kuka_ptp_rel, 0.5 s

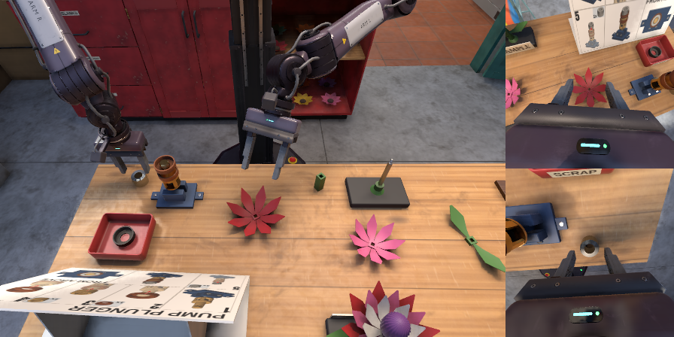R joints 57 59 -105 84 -45 -12 -62, 387 -358 60, 0 0 -100, -9 -100 0, 55. L joints 20 23 -55 95 -13 -50 -133, 516 -19 177, 56 -31 -77, -47 -88 0, 61. Torso joints 899. Base. Camera 927 -45 678, -64 1 -77, 6 100 -4

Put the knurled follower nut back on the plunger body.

R: PTP_REL {A1 -3.24, A2 -3.96, A3 -0.58, A4 -6.14, A5 3.67, A6 1.22, A7 -1.44}
